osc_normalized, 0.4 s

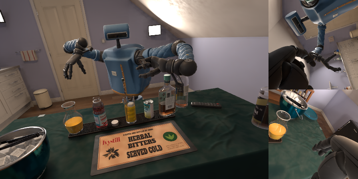R 562 2 1018, 0 0 -100, 100 0 0, 96, tips 17 -13 122, 29 106 124, 6 107 125, -18 107 121. L 500 468 1060, 64 -74 -19, 67 66 -34, 44, tips 17 -5 121, 27 -88 122, 6 -44 74, -13 -40 67. Camera 1030 834 1218, -74 -57 -37, -58 81 -9

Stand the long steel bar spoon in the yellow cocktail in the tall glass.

[0.000, 0.001, 0.000, 0.000, 0.000, 0.000, -1.00, 0.000, 0.000, 0.000, 0.000, 0.000, 0.000, 0.000, 0.000, 0.000, 0.000, 0.000, 0.000, -0.038, 0.054, 0.114, 0.000, 0.000, 0.000, 0.07, 0.000, 0.000, 0.000, 0.000, 0.000, 0.000, 0.000, 0.000, 0.000, 0.000, 0.000, 0.000]
